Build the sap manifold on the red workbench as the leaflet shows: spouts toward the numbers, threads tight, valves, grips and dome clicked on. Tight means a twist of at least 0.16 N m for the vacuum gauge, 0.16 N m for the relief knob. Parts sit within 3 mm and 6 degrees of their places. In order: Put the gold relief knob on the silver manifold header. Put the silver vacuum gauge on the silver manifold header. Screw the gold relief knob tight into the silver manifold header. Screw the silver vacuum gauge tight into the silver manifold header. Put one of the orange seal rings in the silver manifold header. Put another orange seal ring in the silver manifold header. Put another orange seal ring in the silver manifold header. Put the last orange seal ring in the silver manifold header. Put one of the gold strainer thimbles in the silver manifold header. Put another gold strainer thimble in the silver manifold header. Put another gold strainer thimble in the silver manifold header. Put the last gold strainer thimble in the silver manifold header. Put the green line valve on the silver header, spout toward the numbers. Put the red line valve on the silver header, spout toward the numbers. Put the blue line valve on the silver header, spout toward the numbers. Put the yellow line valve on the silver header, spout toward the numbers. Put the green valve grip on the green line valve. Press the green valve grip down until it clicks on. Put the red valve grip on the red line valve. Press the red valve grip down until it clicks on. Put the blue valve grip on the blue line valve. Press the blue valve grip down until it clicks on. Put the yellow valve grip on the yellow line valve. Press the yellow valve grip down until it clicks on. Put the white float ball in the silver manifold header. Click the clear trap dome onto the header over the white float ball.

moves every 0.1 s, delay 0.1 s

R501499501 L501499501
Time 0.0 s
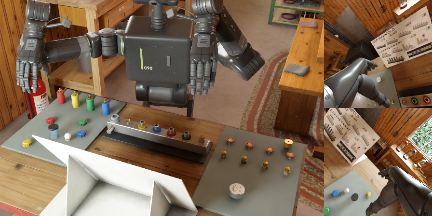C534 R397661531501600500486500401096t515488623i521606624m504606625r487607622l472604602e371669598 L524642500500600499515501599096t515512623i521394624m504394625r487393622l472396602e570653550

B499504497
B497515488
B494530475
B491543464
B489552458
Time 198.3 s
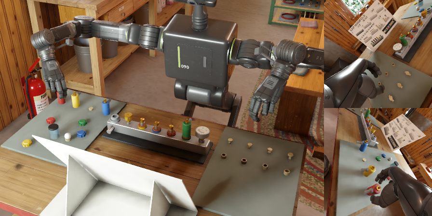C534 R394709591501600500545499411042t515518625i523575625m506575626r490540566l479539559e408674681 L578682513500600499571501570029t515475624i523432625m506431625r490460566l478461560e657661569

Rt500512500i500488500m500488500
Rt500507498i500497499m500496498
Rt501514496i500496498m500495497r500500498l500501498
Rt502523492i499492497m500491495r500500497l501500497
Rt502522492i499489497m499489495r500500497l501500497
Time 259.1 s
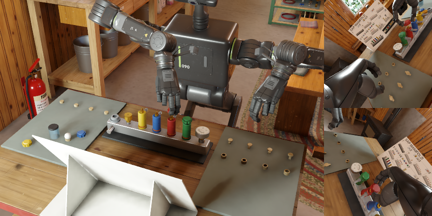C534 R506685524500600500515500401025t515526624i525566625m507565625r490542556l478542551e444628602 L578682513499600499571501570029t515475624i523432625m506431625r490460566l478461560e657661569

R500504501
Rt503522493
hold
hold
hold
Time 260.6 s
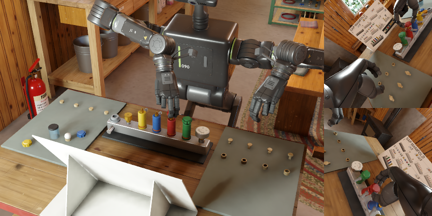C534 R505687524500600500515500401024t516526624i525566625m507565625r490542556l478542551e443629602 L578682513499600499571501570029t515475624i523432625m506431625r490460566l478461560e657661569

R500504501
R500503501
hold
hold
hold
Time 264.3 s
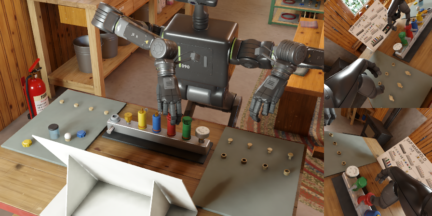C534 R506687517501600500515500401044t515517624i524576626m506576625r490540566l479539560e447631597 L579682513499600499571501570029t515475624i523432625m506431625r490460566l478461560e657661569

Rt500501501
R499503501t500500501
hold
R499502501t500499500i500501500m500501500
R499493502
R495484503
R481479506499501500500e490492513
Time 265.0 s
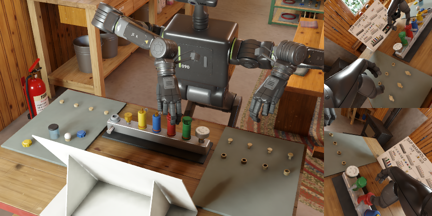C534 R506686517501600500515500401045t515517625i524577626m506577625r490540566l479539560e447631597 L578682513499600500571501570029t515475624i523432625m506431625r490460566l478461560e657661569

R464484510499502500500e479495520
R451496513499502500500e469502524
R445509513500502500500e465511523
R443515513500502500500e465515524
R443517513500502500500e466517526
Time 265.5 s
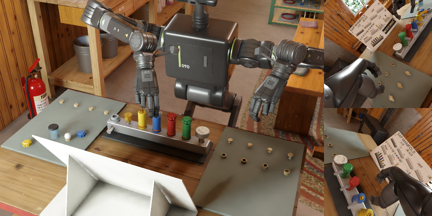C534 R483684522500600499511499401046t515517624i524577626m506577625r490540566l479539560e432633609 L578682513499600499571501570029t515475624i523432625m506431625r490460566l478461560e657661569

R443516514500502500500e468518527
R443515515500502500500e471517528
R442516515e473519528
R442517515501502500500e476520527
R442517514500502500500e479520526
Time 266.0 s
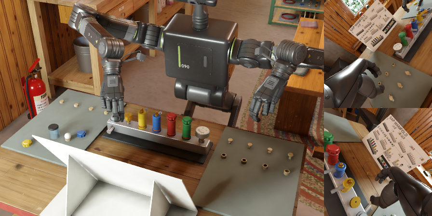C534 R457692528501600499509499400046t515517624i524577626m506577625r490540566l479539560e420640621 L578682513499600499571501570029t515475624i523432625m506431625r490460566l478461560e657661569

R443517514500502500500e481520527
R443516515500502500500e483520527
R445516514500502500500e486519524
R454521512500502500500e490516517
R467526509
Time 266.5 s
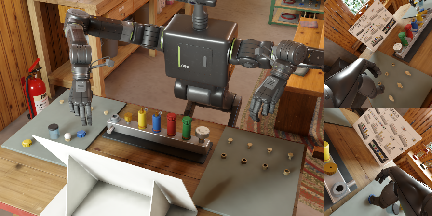C534 R427702535501600499505499400046t515517624i524577626m506577625r490540566l479539560e409651636 L578682513499600499571501570029t515475624i523432625m506431625r490460566l478461560e657661569

R482526505
R493520502
R499513501500501501500
R501507501
R501504501
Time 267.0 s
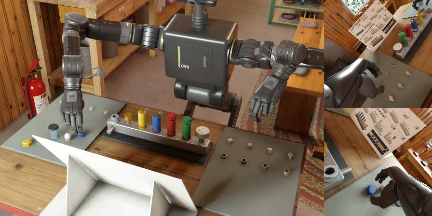C534 R422712536500600500504500400046t515517624i524577626m506577625r490540566l479539560e408656637 L578682513499600499571501570029t515475624i523432625m506431625r490460566l478461560e657661569

R501503501
hold
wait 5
R501499501
hold
hold
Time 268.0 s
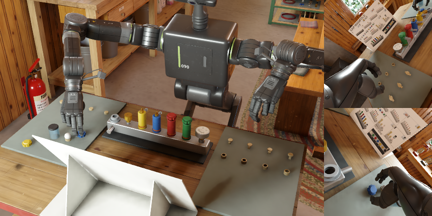C534 R423713536500600500504500400046t515517624i524577626m506577625r490540566l479539560e408656637 L578682513499600499571501570029t515475624i523432625m506431625r490460566l478461560e657661569

hold
R500501501500504500500
R501504501500508500500
R502508501500508500500
R501510501500505500500
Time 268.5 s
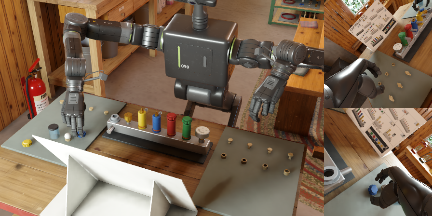C534 R423714536500600500497500400046t515517624i524577626m506577625r490540566l479539560e408656637 L578682513500600499571501570029t515475624i523432625m506431625r490460566l478461560e657661569

R501510501500503500500
R500507501
R500503501
hold
hold
hold
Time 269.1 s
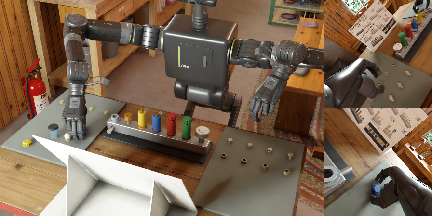C534 R423718536500600500493500400046t515517624i523577625m506577625r490540566l479539560e408656636 L578682513499600499571501570029t515475624i523432625m506431625r490460566l478461560e657661569

R499500501i499500500
R499501501
Rt500499500
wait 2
Rt500506500i500495500m500495500
Rt500512500i500489500m500489500
Rt500512500i500488500m500488500
Rt500505500i500495500m500496500
Rt500510498i500496499m500496499r500500499l500500499
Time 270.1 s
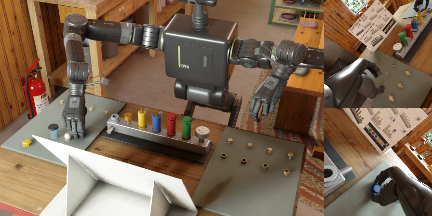C534 R423718536500600500493500400028t515524625i523567626m506567626r490540566l479539560e408657636 L578682513499600499571501570029t515475624i523432625m506431625r490460566l478461560e657661569

Rt501518495i499493498m499493497r500500497l500500497
Rt502524493i499490497m499490496
Rt502521493r500500497l501500497
R500495501t502522493i499489497m500488496r500500497l501501498
R501486501r500500497l501501498
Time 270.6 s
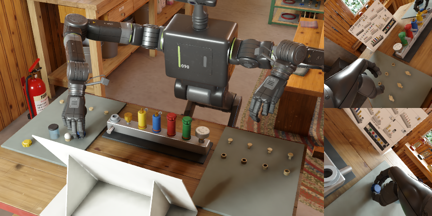C534 R423718536500600500493500400024t516527624i524566625m506567625r490540563l479540556e408657636 L578682513499600499571501570029t515475624i523432625m506431625r490460566l478461560e657661569

R507472501t501518495i499491497m500489496r500500497l500500498e503487502
R518461500499501500500t500515496i499493498m500491497r500500497l500500498e505482499
R530457499500502500500l500500498e508477495
R541460497500505500500r500501498l500501498e512475486
R548466496500507500500l500501498e515473482
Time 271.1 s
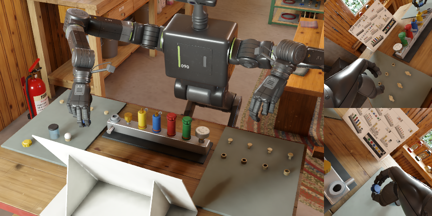C534 R431703536500600499491500400025t515526624i524565625m506567625r491540559l479540553e410650636 L578682513499600499571501570029t515475624i523432625m506431625r490460566l478461560e657661569

R552473495500509500500t501518495i498492498m499490496r499501498e518473479
R553477495500509500500t501520494i498491498m499489496r499501499l500501499e522473475
R555481495500508500500t501522493i498490497m500488495e525474473
R555481495500507500500r500502499e528474472
R556481495500507500500e531475471
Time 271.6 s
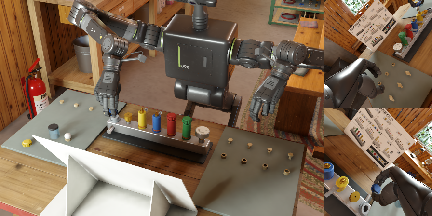C534 R457691533500600499477499403024t515527624i523565625m506567625r490541557l478542551e419637625 L578682513500600499571501570029t515475624i523432625m506431625r490460566l478461560e657661569

R555481496500507499500e535476471
R555482496500507499500e537478473
R551485497500507500500e539480475
R546489497500507500500
R535497499500506500500
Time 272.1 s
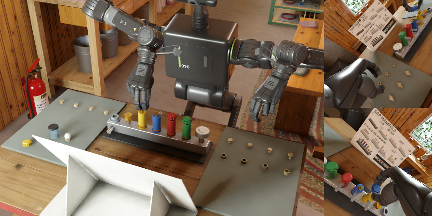C534 R485683530500600499465499406024t515527624i523565625m507567625r490543556l478542551e437625612 L579682513499600499571501570029t515475624i523432625m506431625r490460566l478461560e657661569

R521505500
R508510501t501515496i499494498m499491497
R502509501500500499500
R499506501
R499504501
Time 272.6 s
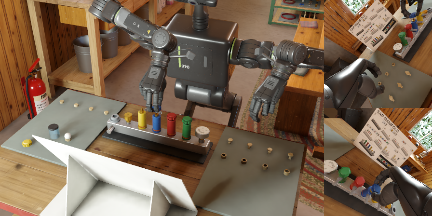C534 R493686530500600500461500408025t515526624i523565625m506567625r490543556l478542551e444624606 L578682513500600499571501570029t515475624i523432625m506431625r490460566l478461560e657661569

hold
R500500501
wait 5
R499498502
hold
hold
hold
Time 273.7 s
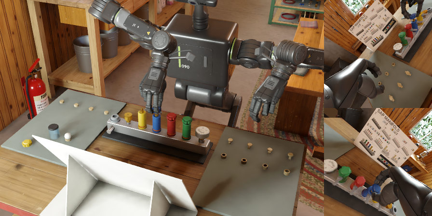C534 R493686530500600500461500408025t515526624i523565625m506567625r490543556l478542551e444624606 L578682513499600499571501570029t515475624i523432625m506431625r490460566l478461560e657661569

hold
R500500502500499500500
R500502502500498500500
R500503502
R499504501
R499504501
R499504501
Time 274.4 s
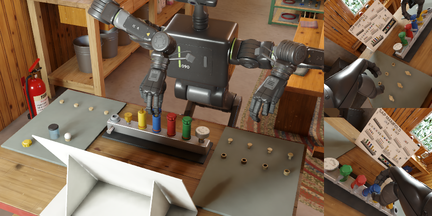C534 R493688530500600500463500407025t515526624i523565625m506567625r490543556l478542551e443625605 L578682513499600499571501570029t515475624i523432625m506431625r490460566l478461560e657661569

hold
hold
hold
Rt500512497i499495499m500493497
Rt500504499i500498499m500498499
Rt500499500i500501500m500501500
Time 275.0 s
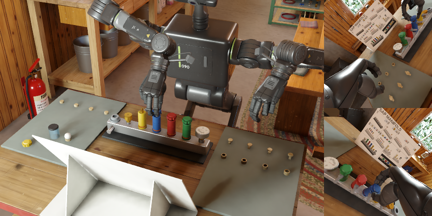C534 R493689530500600500463500407025t515526624i523566625m506567625r490543556l478542551e443625605 L578682513499600499571501570029t515475624i523432625m506431625r490460566l478461560e657661569

Rt500499500i500501500m500501500
Rt500499500i500502500m500502500
Rt500498500i500503500m500502500
Rt500495500i500506500m500506500r500499501l500499501
Rt500493500i500507500m500507500r500497503l500500503
Rt500495500i500506500r500498506l500499504
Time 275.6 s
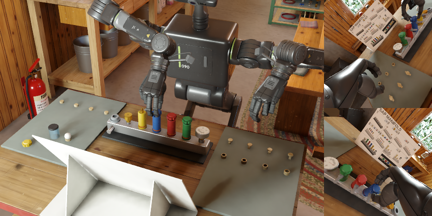C534 R493689530500600500463500407036t515521624i524571625m506572625r490542557l478542552e443625605 L578682513499600499571501570029t515475624i523432625m506431625r490460566l478461560e657661569

Rl501497504
Rr500500503l501498505
Rr500500502
Rr500500502l500500502
Rr500500502l500500502
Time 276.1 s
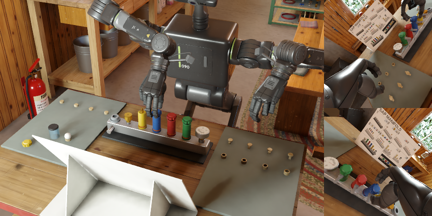C534 R493689530500600500463500407044t515517624i524576625m506576625r490540563l479539558e443625605 L578682513499600499571501570029t515475624i523432625m506431625r490460566l478461560e657661569

Rr500500502
Rr500500502
hold
R500496502
R500493502
R499490500
R498490498e502496502
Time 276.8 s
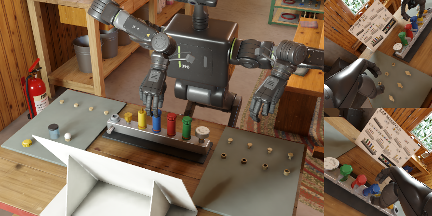C534 R493688530500600500463500407044t515517624i524576625m506576625r490540566l479539560e443625605 L578682513499600499571501570029t515475624i523432625m506431625r490460566l478461560e657661569

R496492494e503497500
R494495490
R493498487
R492500487
R494501491
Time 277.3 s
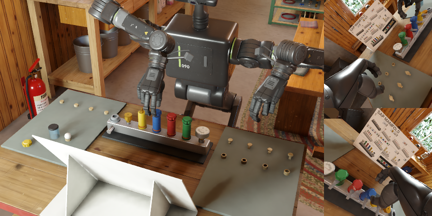C534 R491685526501600500463500407044t515517624i524576625m506576625r490540566l479539560e444625605 L579682513499600499571501570029t515475624i523432625m506431625r490460566l478461560e657661569

R497502496
R499502500
R500502501
R500502502
R499502502
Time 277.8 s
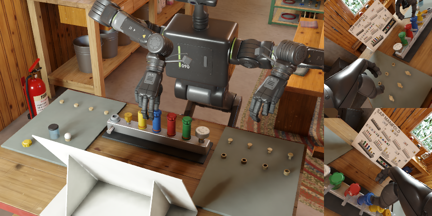C534 R490687523500600500463500407044t515517624i524576625m506576625r490540566l479539560e444626603 L579682513499600499571501570029t515475624i523432625m506431625r490460566l478461560e657661569

R499503502
R499503501
hold
hold
hold
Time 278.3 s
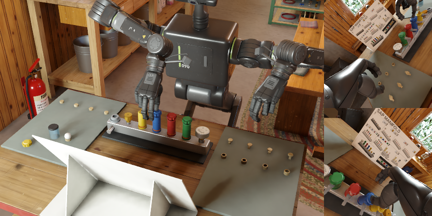C534 R489687523501600500463500407044t515517624i524576625m506576625r490540566l479539560e444627603 L579682513499600499571501570029t515475624i523432625m506431625r490460566l478461560e657661569

R499492502499499501500t500499500i500501500m500501500
R495483502
R480477501499499500500e491495513
R463482502500498500500e481500517
R449495502e471509520
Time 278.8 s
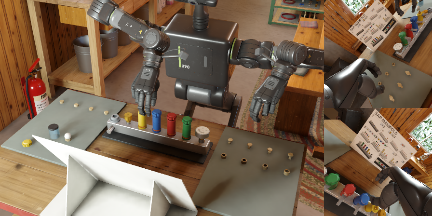C534 R485681523500600499464500407046t515516624i524577625m506577625r490540566l479539560e443626605 L579682513499600499571501570029t515475624i523432625m506431625r490460566l478461560e657661569

R442508502500498500500e467516519
R441515501500498500500e468520518
R441514500499498500500e471519519
R442515501500498500500e474520518
R442514502500498500500e476520518
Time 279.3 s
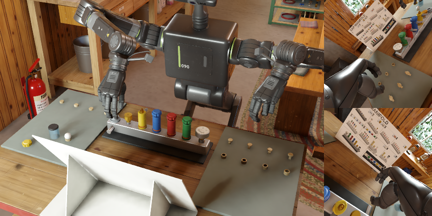C534 R454687523500600500468500405046t515516624i524577625m506577625r490540566l479539560e425635617 L578682513499600499571501570029t515475624i523432625m506431625r490460566l478461560e657661569

R440513502500498500500e478521517
R440513502499498500500e481519517
R440514501499498500500
R440513501500498500500
R441514501500498500500
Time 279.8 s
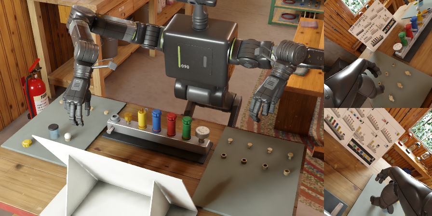C534 R427693523501600499471500404046t515516624i524577625m506577625r490540566l479539560e417643623 L578682513499600499571501570029t515475624i523432625m506431625r490460566l478461560e657661569

R441514501500498500500
R441514501499498501500e493518500
R441514501499498501500e496516497
R441513501499498500500e499516493
R443515501500498500500
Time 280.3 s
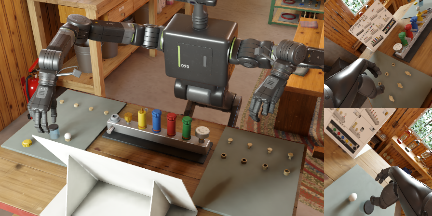C534 R394702523501600500475500403046t515516624i524577625m506577625r490540566l479539560e413654624 L578682513499600499571501570029t515475624i523432625m506431625r490460566l478461560e657661569

R450514500500498501500
R459517501500498501500
R474517501
R488516501
R497512501
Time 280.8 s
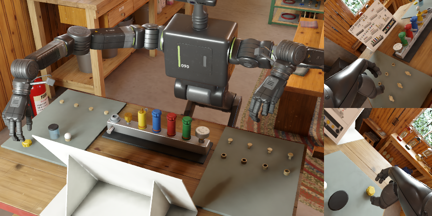C534 R377709523501600500478500402046t515516624i524577625m506577625r490540566l479539560e414662617 L578682513500600499571501570029t515475624i523432625m506431625r490460566l478461560e657661569

R499507501
R501504501
R501503501
hold
hold
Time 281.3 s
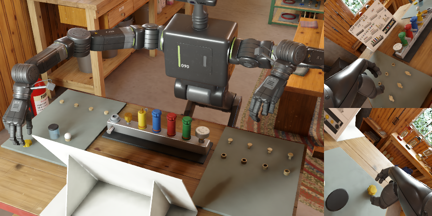C534 R376713523500600500478500403046t515516624i524577625m506577625r490540566l479539560e414664617 L578682513499600499571501570029t515475624i523432625m506431625r490460566l478461560e657661569

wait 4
R501498500
hold
hold
hold
R501500502500504500500
R501501502500509500500
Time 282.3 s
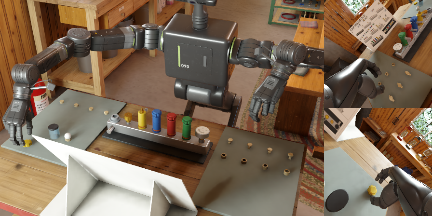C534 R377713523500600499478500403046t515516624i524577625m506577625r490540566l479539560e414664617 L578682513500600499571501570029t515475624i523432625m506431625r490460566l478461560e657661569

R500502502500514500500
R500503501500515500500
R501506500500512500500e501495501
R501510501500508500500e501496500
R501510501500504500500
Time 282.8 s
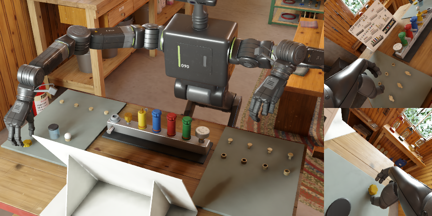C534 R377715523500600499459500409046t515516624i524577625m506577625r490540566l479539560e413662618 L578682513500600499571501570029t515475624i523432625m506431625r490460566l478461560e657661569

R500507501
hold
R500501501
hold
L500499501
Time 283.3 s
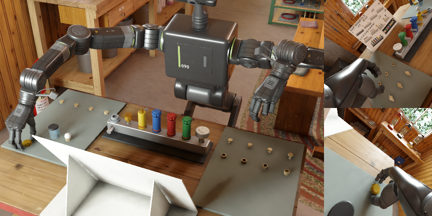C534 R377718523500600499455500411046t515516624i524577625m506577625r490540566l479539560e413662618 L578682513499600499571501570029t515475624i523432625m506431625r490460566l478461560e657661569

hold
Rt500506500i500495500m500495500
Rt500511500i500490500m500489500
R501501501t500512500i500489500m500488500
Rt500511500i500491500m500493500
Rt500504500i500496500m500495500
Rt501504499i500499500m500498499
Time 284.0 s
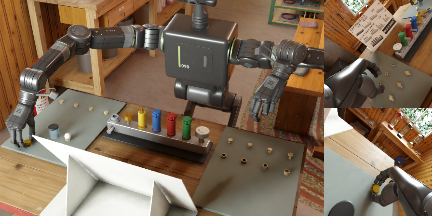C534 R377718523501600500455500411028t514523625i524566625m506567625r490540566l479539560e414662618 L578682513499600499571501570029t515475624i523432625m506431625r490460566l478461560e657661569

Rt502513497i499496499m500494498r500500498l500500498
Rt503522493i499492497m500491496r500500497l501500497
R500496501t503524493i498491497m500490496r500500497
R502486501t503524493i498490497m500488496r500500497l501501497
R511472502t501519495i499491498m499489496r500500497
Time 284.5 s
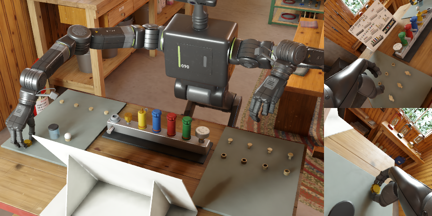C534 R377717523501600500455500410025t515526624i524565625m506566625r490540563l479539557e414661618 L578682513500600499571501570029t515475624i523432625m506431625r490460566l478461560e657661569

R525462505t501516496i499492498m499491497r500500497l500500498
R539462507500499500500r500500497l500500498
R549470508500498500500t501517496l500500498e500476518
R556478508500498500500t501520494i499491497m500489496r500501498l500501498
R558483508500498500500t501522494i499490497r500501498l500501498
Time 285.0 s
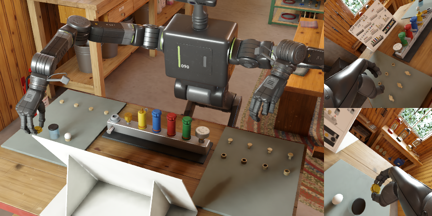C534 R391703525500600499457499410025t515525624i524565625m506566625r490540559l479540554e413652625 L578682513499600499571501570029t515475624i523432625m506431625r490460566l478461560e657661569

R558485508t501523493m500488495
R559486508500498499500i498490497r499501499l500501498e506482501
R559486507
R559486507501498500500
R559487508501498500500r500502499
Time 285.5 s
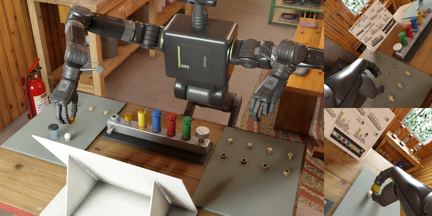C534 R420695528500600499459499409025t515526624i524564625m506565625r490541557l478542551e415643629 L578682513499600499571501570029t515475624i523432625m506431625r490460566l478461560e657661569

R559486507e513482490
R560485507500499499500e516480488
R560485507500498499500e519479486
R560486508
R559484508500498500500
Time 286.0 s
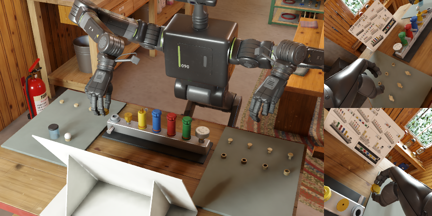C534 R450689531500600499461499408025t515525624i524564625m506565625r490543556l478542551e421634624 L578682513500600499571501570029t515475624i523432625m506431625r490460566l478461560e657661569

R555486508
R549487507500499500500e523483485
R539493506e520486488
R525500505500499499500t501521494i499491498m500489496e513492492
R514505503t501518495i499492498m500490496
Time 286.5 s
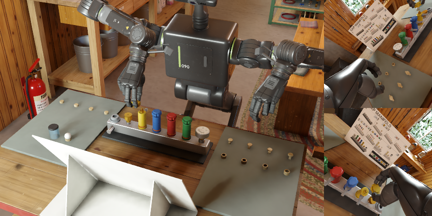C534 R476683534500600499463499407025t515525624i524564625m506565625r490543556l478542551e432626616 L579682513499600499571501570029t515475624i523432625m506431625r490460566l478461560e657661569

R505506502500499500500t500516496i499493498m500491497
R501506502
R499504502
hold
R499500501
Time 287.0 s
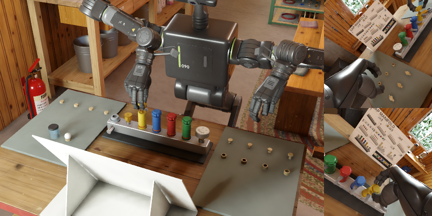C534 R480686535500600499464499407025t514525624i524564625m506566626r490543556l478542551e434625615 L578682513499600499571501570029t515475624i523432625m506431625r490460566l478461560e657661569

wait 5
R499499502
hold
hold
Rt502516496
hold
R499499501
R499500501
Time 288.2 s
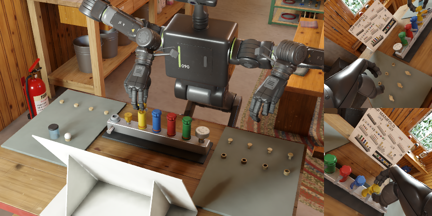C534 R480686535500600499464499407025t515525624i524564625m506566626r490543556l478542551e434626615 L579682513499600499571501570029t515475624i523432625m506431625r490460566l478461560e657661569

R499501501
R499503502
R499504502
R499505501
R500504501
